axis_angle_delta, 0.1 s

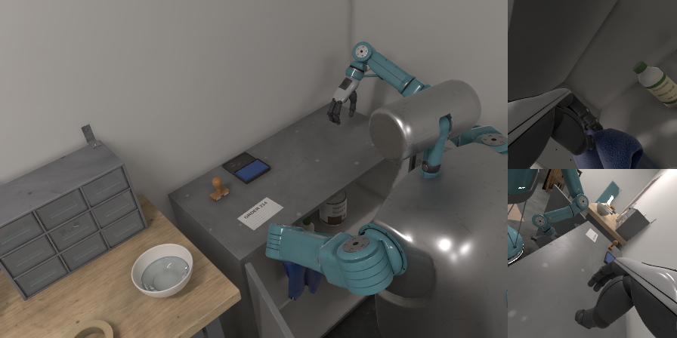R 656 -290 906, 0 0 -100, 9 100 0, 48, tips 15 15 124, 21 78 126, 4 79 125. L 502 66 599, 40 25 -88, -85 -27 -46, 1, tips -3 -31 121, 20 -41 122, 5 -53 128. Camera -230 709 1735, 66 -44 -61, -63 -77 -12

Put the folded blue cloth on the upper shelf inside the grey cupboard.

right position: 0.0 0.0 -0.1; rotation: -0.17 0.98 0.04 0.1; gripper: 4.9; thumb: 0.0 -0.1 0.1; index: 0.0 0.0 0.0; middle: 0.0 0.0 0.0
left position: 1.3 0.9 -0.9; rotation: 0.39 -0.71 0.59 3.2; gripper: 0.0; thumb: 2.3 -4.3 -1.9; index: -0.3 2.1 -1.3; middle: 0.1 2.1 -1.2
